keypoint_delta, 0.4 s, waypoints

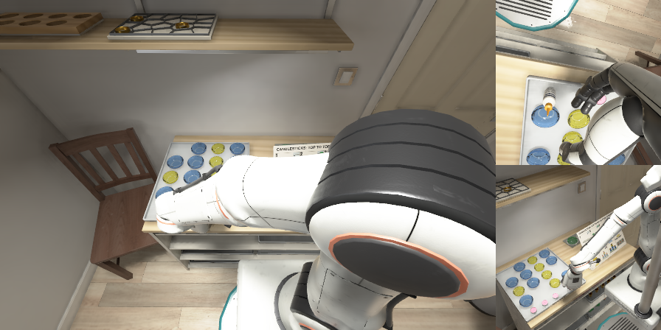R -112 653 364, 28 47 84, -34 87 -37, 65, tips 21 23 177, 34 110 178, 9 110 178, -14 57 93, -30 55 85. Base. Head 0 50. Camera 828, 0 77 64, 100 0 0

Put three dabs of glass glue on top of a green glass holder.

R522532476418491521492502502t500500500i500500500m500500500r500500500l500501500 B500500500
